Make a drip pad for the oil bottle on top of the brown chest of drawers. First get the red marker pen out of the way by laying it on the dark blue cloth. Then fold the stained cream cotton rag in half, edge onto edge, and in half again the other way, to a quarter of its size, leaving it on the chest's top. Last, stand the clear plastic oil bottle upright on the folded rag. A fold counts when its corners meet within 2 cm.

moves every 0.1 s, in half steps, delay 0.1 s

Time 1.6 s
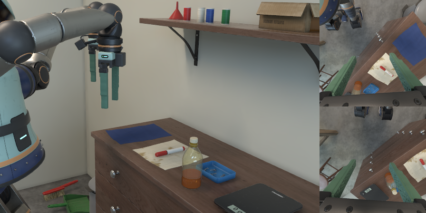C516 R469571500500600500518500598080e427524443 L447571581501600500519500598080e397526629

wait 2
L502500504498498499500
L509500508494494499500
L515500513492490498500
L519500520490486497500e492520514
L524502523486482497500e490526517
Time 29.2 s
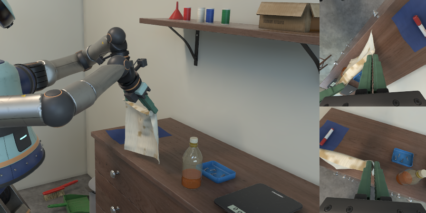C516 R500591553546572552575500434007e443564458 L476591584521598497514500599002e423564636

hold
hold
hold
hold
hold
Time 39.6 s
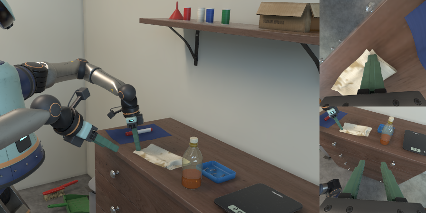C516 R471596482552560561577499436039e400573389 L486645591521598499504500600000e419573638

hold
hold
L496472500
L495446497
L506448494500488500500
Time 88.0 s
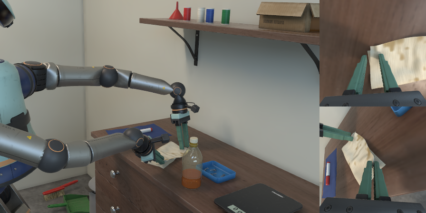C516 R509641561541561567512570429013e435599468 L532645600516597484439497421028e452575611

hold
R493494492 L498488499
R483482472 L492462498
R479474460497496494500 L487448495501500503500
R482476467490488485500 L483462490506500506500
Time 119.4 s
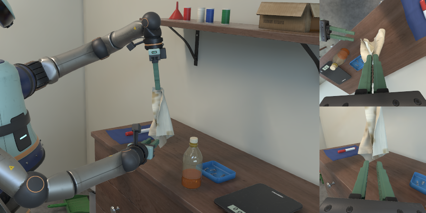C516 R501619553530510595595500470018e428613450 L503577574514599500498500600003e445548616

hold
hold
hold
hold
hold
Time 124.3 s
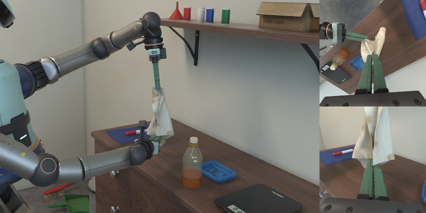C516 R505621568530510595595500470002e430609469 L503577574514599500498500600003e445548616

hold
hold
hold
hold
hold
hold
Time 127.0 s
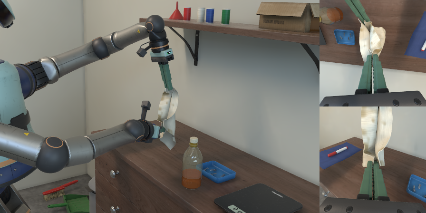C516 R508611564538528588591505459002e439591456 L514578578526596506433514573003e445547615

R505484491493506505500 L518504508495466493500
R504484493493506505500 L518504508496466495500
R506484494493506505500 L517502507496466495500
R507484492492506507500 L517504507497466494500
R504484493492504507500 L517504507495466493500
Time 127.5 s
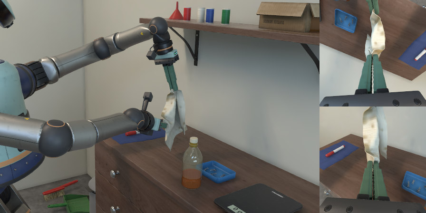C516 R509606561541536584589506454002e442580454 L519579580529595510414521547003e447547613

R506482494493504505500 L516504504495466493500
R506484494493506505500 L517504507497466494500
R507484492493506505500 L517506507497466494500
R507484492493506505500 L517508507497466494500
R507484492493506505500 L517508507497466494500
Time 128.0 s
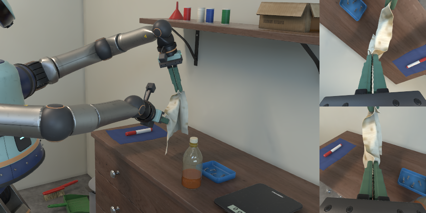C516 R511601559543545578586507449002e443569455 L524580582531593517405530513003e449548610

R506484494493506505500 L517508507497466494500
R506484494493506505500 L518508508495466493500
R505484496493506505500 L518510508495466493500
R503484495493506505500 L517510507497466494500
R506486494493506505500 L517510507497466494500
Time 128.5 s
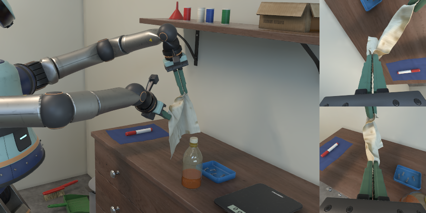C516 R512597558544553573583507444002e443562457 L528583584531592523409536480003e452548606

R507486492493506505500 L517510507495466493500
R506484494493504505500 L516512509495466493500
R505484496493504505500 L516512509497466494500
R505486496493506505500 L517512507496466495500
R507484495493506505500 L517512507496466495500
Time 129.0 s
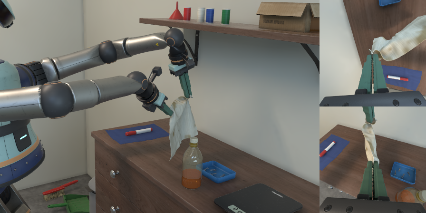C516 R513593556545559567580507440002e442558460 L533585586528592529421539453003e454549602

R506486497493506505500 L516512509497468494500
R505486496494506503500 L514512508497470494500
R505486496495504504500 L512512507497472494500
R503490495495504504500 L511508504497476494500
R503492495 L509506505498482496500
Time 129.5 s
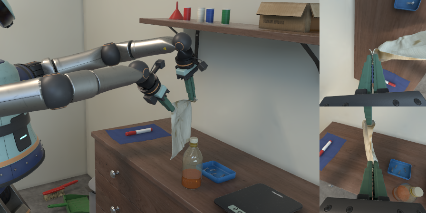C516 R515589555545566561576507436002e441554465 L537589588524591533442541429003e458551595

R504494498497502501500 L507506504499488497500
hold
hold
hold
hold
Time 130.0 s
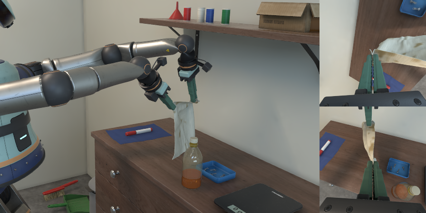C516 R515588555545567559576506435002e441554466 L538590588523591533449541424003e459551593

hold
hold
hold
hold
hold
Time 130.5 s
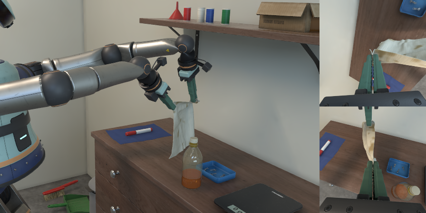C516 R515588555545567559576506435002e441553466 L538590588523591533449541424003e459551593

hold
hold
hold
hold
hold
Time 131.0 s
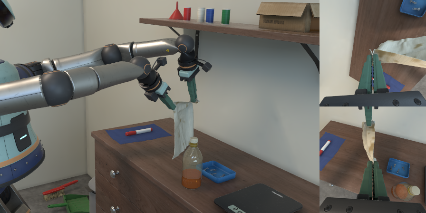C516 R515588555545567559576506435002e441553466 L538590588523591533449541424003e459551593

hold
hold
hold
hold
hold
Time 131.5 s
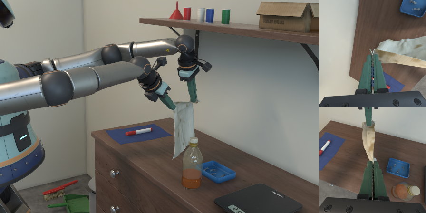C516 R515588555545567559576506435002e441553466 L538590588523591533449541424003e459551593

hold
hold
hold
hold
hold
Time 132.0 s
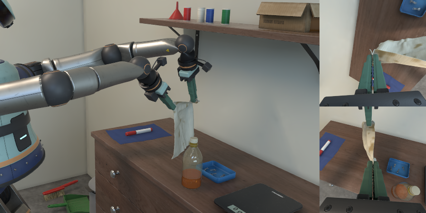C516 R515588555545567559576506435002e441553466 L538590588523591533449541424003e459551593

hold
hold
hold
R498510499 L499510502
R496522500502500501500 L496522502
R491536504 L489536507
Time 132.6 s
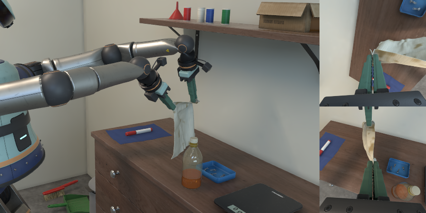C516 R515590555545567559576506435002e441554466 L538591588523591533449541425003e459552594

R479544513502500501500 L479544516e487510543
R453550531502500501500 L455552534
R432554544 L431554548
R425558552503500499500e493480512 L421560554
R423564551 L422564552
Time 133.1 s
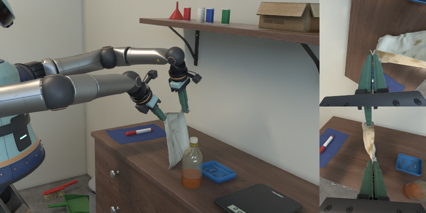C516 R504603563545566560576508435002e441554466 L526604596524591534449541425003e449557614

R432570544503500502500 L432570547501498503500
R439574539e502532524 L441574540
R449574533e507560513 L450574536
R456570528502500501500e505566507 L457570531500500500500
R468562521e503566506 L467562522
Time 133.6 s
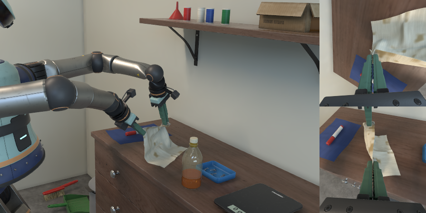C516 R488622574545565561576510435002e441563472 L510623607523591534449541424003e436565628

R476552514502500501500e501560503 L477554517e487512511
R489530507 L488532509e492508507
hold
R498500499
hold
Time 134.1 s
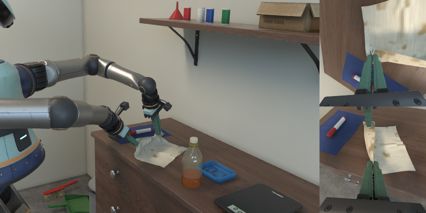C516 R483631576544565562576511435002e441571473 L506632610523591533449541424003e434567630

R501500498
R510502494506506506500 L508502498497500501500
R523502488513514514500 L518504492491502504500
R531504481516518521500 L526506487487504507500
R534506480517520523500 L526506487485504506500
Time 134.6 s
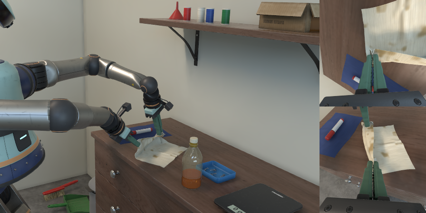C516 R486631575544564563572517432002e441573471 L508633609522593530448537423003e435567629

R533508482517520523500 L526508487485504506500
R530510483517520523500 L526508487485504506500
R533510482518522521500 L526510487485504506500
R530510483518522521500 L526512487485504506500
R529512484517520523500 L526512487485502506500
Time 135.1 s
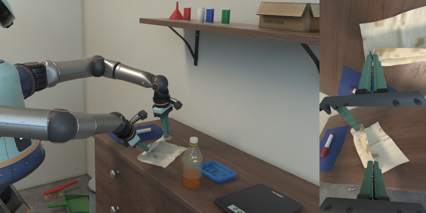C516 R495634570542563565551542425002e441579468 L515635605516597516443523421003e440567625

R532514484517520523500 L526512487485502506500
R530514483518522521500 L526514487485504506500
R531514481518522521500 L527516485486504504500
R533514482516520521500 L527516485486504504500
R529514484512516519500 L525514489488502505500
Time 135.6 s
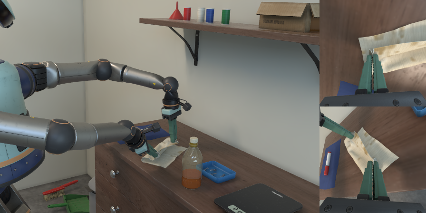C516 R503638566541562567525563426002e440585467 L522639601511599502439508421003e447570618

R518510489509510512500 L516510493492502502500
R507504495504506505500
hold
hold
L502502501
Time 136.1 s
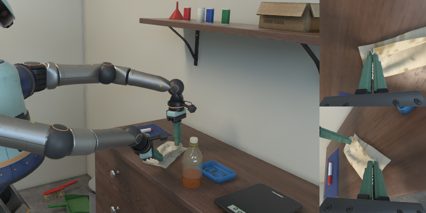C516 R508640563541561568512570430002e439589468 L525641599509600495438501422003e450572614

R501504498 L502512501502502505500
R503508499 L502522501500506512500
R503510499 L501520498
R501506498 L501514498500502504500
hold
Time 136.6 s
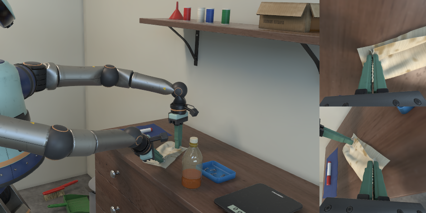C516 R508641563541561568512570429002e439590469 L526645599503600495436498423003e454574608

L500504500
hold
hold
L503502506500500500526
L507502513
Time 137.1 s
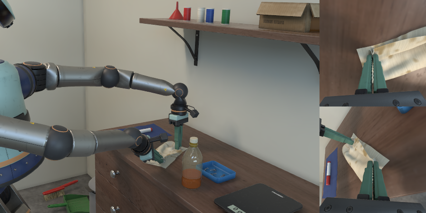C516 R508641563541561568512570429002e439590469 L526645599502600495435497424007e454574608

L507502513
L506502510
L505502507
L503502506
L502502504
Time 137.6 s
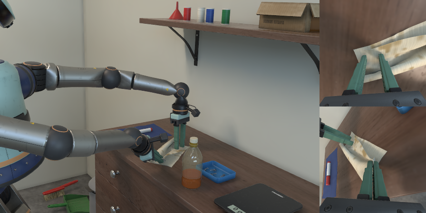C516 R508641563541561567512570429002e439590469 L527645602502600495435497424029e455575606

hold
hold
L502486501
L502470501
L501462498
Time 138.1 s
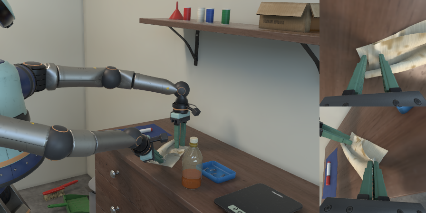C516 R508642563541561568512570429002e439590469 L528642602502600495435497424029e455574606

L498466499
L500480500
L500494500
hold
hold
R511500504503502499500
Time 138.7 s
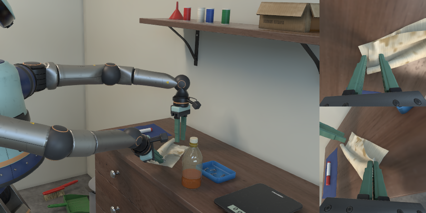C516 R508641563541561568512570429002e439590469 L528637602502600495436497424029e455571607

R523500508505504498500
R527500509505504498500
R524500507504504498500
R514500503504504498500
hold
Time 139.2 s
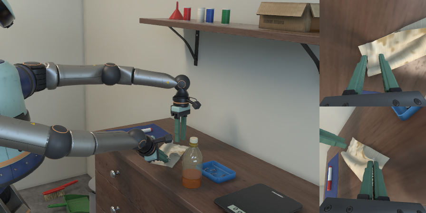C516 R513642565544558569511572432002e437592475 L528637602502600495435497424029e455571607

hold
hold
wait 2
R500500500500500500512 L500500500500500500472
hold
hold
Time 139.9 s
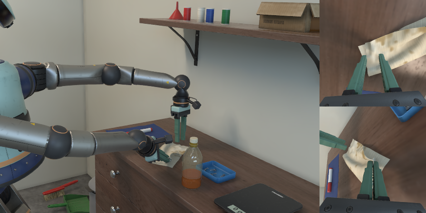C516 R513641565545557569511573432010e437592475 L528637602502600495435497424021e455571607

hold
hold
hold
R499500497 L502500501504496498500
R497498494 L506498501512490495500
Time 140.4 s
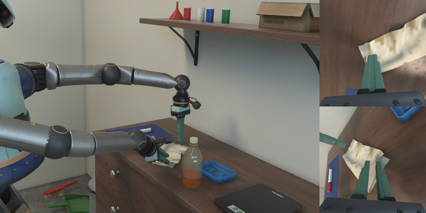C516 R513641565545557569511573432014e437592475 L528637602502600495435497424000e455571607

R495494488 L510498503517484494500
R494494485 L512498502521480491500
R493496484498496496500 L511500504521480491500
R493494480491490488500 L510500503518482492500
R493492475487484483500 L511502501516484493500
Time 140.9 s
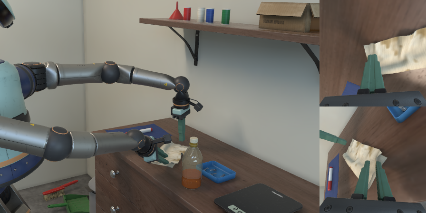C516 R512640562545557569513572432014e438591469 L530637603508599511448514416000e455570607

R493492475486482480500 L509504500515486494500
R492494477486482480500 L508504502515486494500
R493494480488484481500 L507504504513488493500
R495494484491488488500 L505502503509492496500
L503502502505496498500
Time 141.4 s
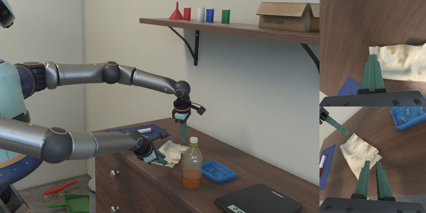C516 R510638556545558568535559427014e440588460 L532638603512596526461529413000e456569604

hold
R497500501500500500500 L500500500
hold
hold
R506502506493494487486 L500502500
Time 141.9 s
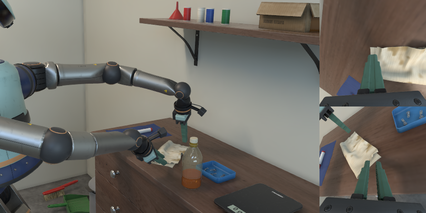C516 R510638555545558568538556427014e441587458 L533638604512595529463531413000e457570603

R509502512488488477500e502488517 L500504500
R507500516485488473500e503486520 L500506500
R509500512485488473500 L500504500
R508500514486486472500 L500504500
R511502513486486472500 L500504500
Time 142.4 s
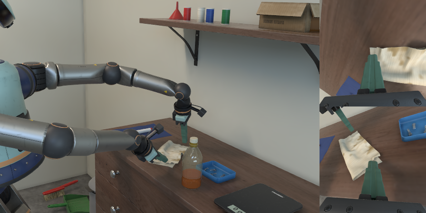C516 R512638558550556566556537426000e441585463 L533639604512595529463531413000e457570603

R510502515485488473500 L500504500
R508502514485488473500 L500504500
R509502512486488472500 L500504500499498502500
R508504514485488473500 L500504500
R510506515488490480500 L498506499500500500500
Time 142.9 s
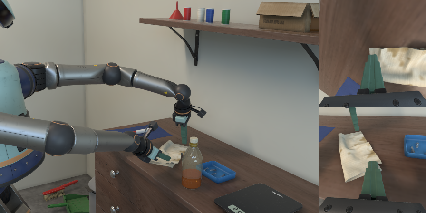C516 R515639561556550566571510431000e440587468 L533640604511595528463531412000e457571602

R511508518493494487500 L500508500
R512512516497496494500e490504538 L500512500
R510512515498498496500e488510534 L500514500
R507512511499500497500e486524524 L499516502
R504514505e487534511 L500516500
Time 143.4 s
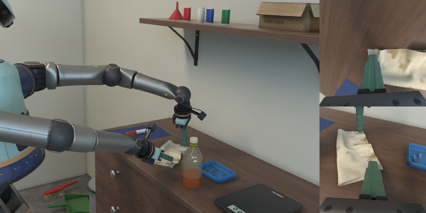C516 R517641565557549566575500434000e438588476 L533642603512595528463531412000e457572602

R503512499e491524504
L500502500
hold
hold
hold
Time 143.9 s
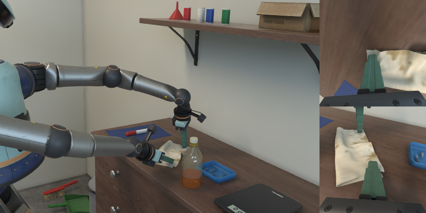C516 R518643566558548566575500434000e436592477 L533644603512595528463531412000e457573602

hold
R500502500
hold
R500502500
R500502500e496510500
Re495512502
R501504498
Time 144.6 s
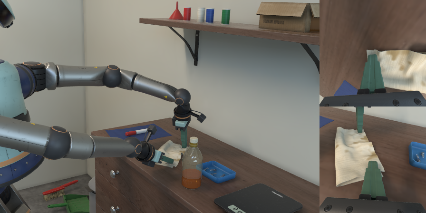C516 R517644566558548566575500434000e435593477 L533644603512595528463531412000e457573602

hold
hold
R500500500 L500500500
hold
hold
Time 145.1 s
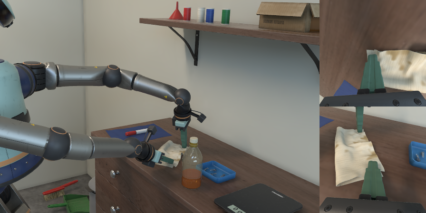C516 R517644566558548566575500434000e435594478 L533644603512595528463531412000e457573602

hold
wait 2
R500502500e492516502 L500502500
Re492520502 L502502501
L502502505
L504502509
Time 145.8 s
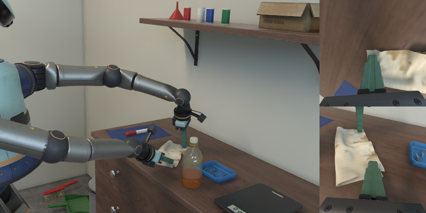C516 R517644566558548566575500434000e434596478 L533644604512595528463531412000e457573602

L507502513
L507502513
L506502515
L506502515
R499502497 L504502509
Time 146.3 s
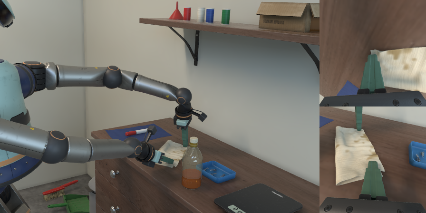C516 R517644566558548566575500434000e434596478 L534644607512595528463531412000e458573601

R498502496
R495502493
R494502490
R494502490
R495502493
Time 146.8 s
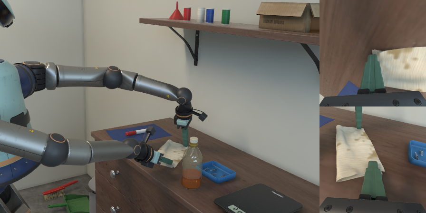C516 R516644564558548566575500434000e434597474 L535644608512595528463530412000e458573600

hold
hold
hold
R495486497 L497478494
R490470497497498501500 L493456480497500501500
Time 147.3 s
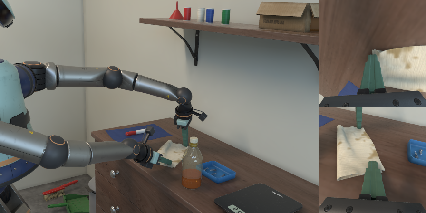C516 R515643563558549566575500434000e435598471 L534643607512595528463531412000e458572601

R485468503496492502500 L483458453489500503500
R476480510493484505500 L471472429483498506500
R474490513492482507500 L468482418481498510500
R473494515492484507500 L469484416481500510500
R472498517492484507500 L467490417482500508500
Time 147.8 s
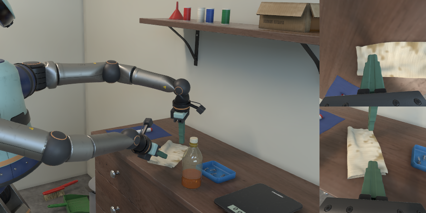C516 R511638565549554569582499442000e437593468 L528635592507598516463518409000e456568604

R472498517493484505500 L465494416483498506500
R476500514493484505500 L464500418484498507500
R478502515493486505500 L465504420487500507500
R479502513493488505500 L469504429488500505500
R482502511494490503500 L475504442488498505500
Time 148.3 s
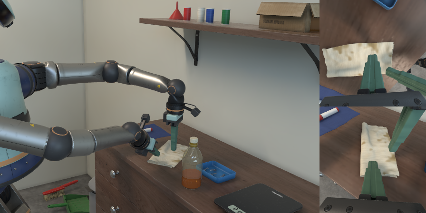C516 R503638569536561570589500455000e438591471 L519635569501600503462503407000e456568604

R490502506 L485502469
hold
L500500500
hold
R501502498500498500526 L500500500500502500534
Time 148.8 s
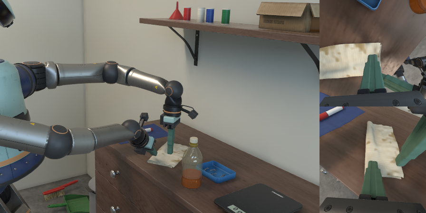C516 R501638570533563570591500458000e437591473 L516635563500600498463498407000e456569604

R500512500 L500504500
R500522500 L500508500
R500522500 L500508500
R500518500 L500506500
R500514500 L500506500
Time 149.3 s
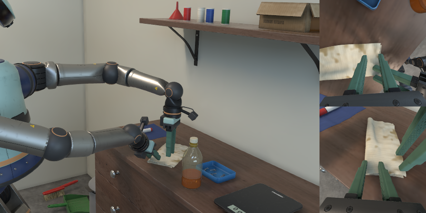C516 R501642570532563571591500459026e436593474 L516636563499600498462498407031e456570604

R500512500
R500508500 L500502500
L501502498
hold
hold
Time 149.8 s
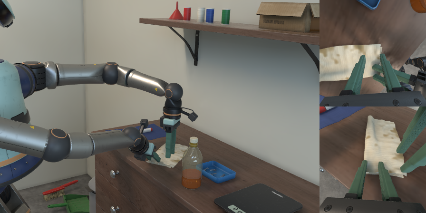C516 R502644570532563571591500458026e436594475 L516637563500600498462498407034e457570604

hold
R500508500
R500510500
hold
hold
R501514498499500502490
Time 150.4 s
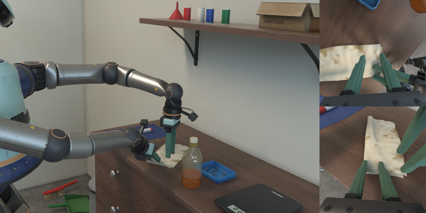C516 R502644570533562571591500458026e436594475 L516637563500600498462498407034e457570604

R501516498499500502490
R502516497497500501490
R502516497497500501492
R503516495496500502494
hold
